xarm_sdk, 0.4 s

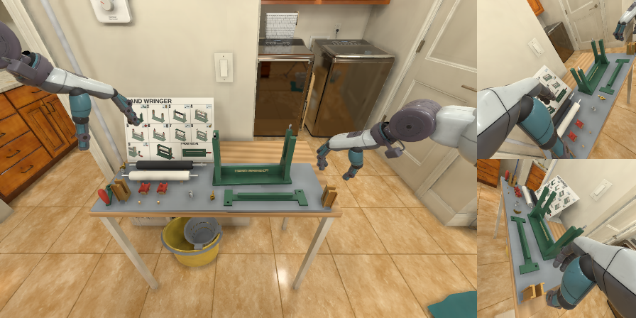R 680 -367 164, 6 -6 -100, 77 64 0, 57, tips 22 21 153, 33 97 155, 9 98 154. L 697 299 332, 0 0 -100, -84 54 0, 119, tips 21 14 152, 30 -130 154, 6 -130 154. Base. Head -4 38. Camera 221 -6 589, 79 -6 -62, -8 -100 0
right.set_servo_cartesian([680.0, -366.8, 163.7, 179.9, 4.8, 129.9])
right.set_gripper_position(406)
right.move_thumb(21.8, 20.6, 153.1)
right.move_index(33.2, 97.4, 154.6)
right.move_middle(8.9, 98.4, 154.4)
left.set_servo_cartesian([697.2, 299.4, 331.6, -179.9, -0.1, -122.6])
left.set_gripper_position(850)
left.move_thumb(21.4, 13.6, 151.9)
left.move_index(29.9, -129.7, 153.6)
left.move_middle(5.8, -130.2, 154.5)
base.move(0.0, 0.0, 0.0)
head.move(-4.4, 38.0)

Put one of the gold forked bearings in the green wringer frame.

right.set_servo_cartesian([680.5, -368.1, 145.5, 180.1, 2.8, 147.2])
right.set_gripper_position(455)
right.move_thumb(21.8, 15.7, 153.1)
right.move_index(33.2, 99.6, 154.6)
right.move_middle(8.9, 100.6, 154.1)
left.set_servo_cartesian([697.1, 299.3, 331.7, -179.9, -0.1, -122.6])
left.move_thumb(21.4, 13.5, 151.9)
left.move_index(29.9, -129.6, 153.6)
left.move_middle(5.7, -130.1, 154.5)
base.move(0.0, -0.1, 0.0)
